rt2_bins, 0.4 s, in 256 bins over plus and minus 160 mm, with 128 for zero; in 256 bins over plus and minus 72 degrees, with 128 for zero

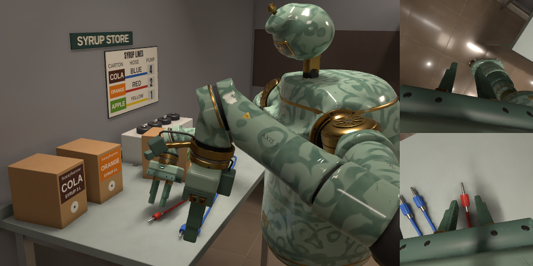R 443 -208 915, 28 38 -88, 80 -60 0, 32. L 366 338 1133, 19 -6 -98, -26 -97 1, 35. Base. Camera 406 908 1460, -8 -96 -28, -100 8 1

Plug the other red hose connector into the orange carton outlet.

0 127 132 118 128 128 128 187 128 128 128 128 128 128 173 128 128 128
